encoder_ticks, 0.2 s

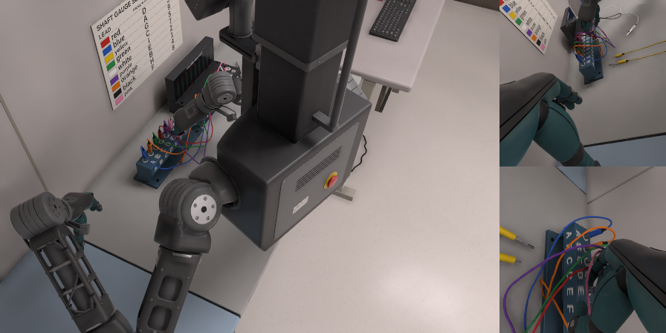R joints 32 31 -48 131 35 -84 -15, 426 -37 130, 37 -18 -91, 28 96 -7, 12, tips 17 28 106, 17 66 108, 6 43 74, -10 40 66. L joints -35 42 65 140 101 -101 -33, 255 396 228, -1 0 -100, -64 77 1, 96, tips 15 12 123, 21 -106 124, 4 -106 125, -13 -107 122. Torso joints 382. Base. Camera -414 558 1148, 45 -47 -76, -70 -71 3
2418,2398,1501,3536,2449,1088,1875,12,17,28,106,17,66,108,6,43,74,-10,40,66,1655,2523,2792,3645,3195,902,1675,96,15,12,123,21,-106,124,4,-106,125,-13,-107,122,382,0,0,2048

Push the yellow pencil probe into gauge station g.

2454,2373,1408,3567,2399,1106,1905,12,17,28,106,17,66,108,6,44,74,-10,40,66,1653,2517,2801,3644,3199,893,1669,96,15,12,123,21,-106,124,4,-106,125,-13,-107,122,382,0,0,2047
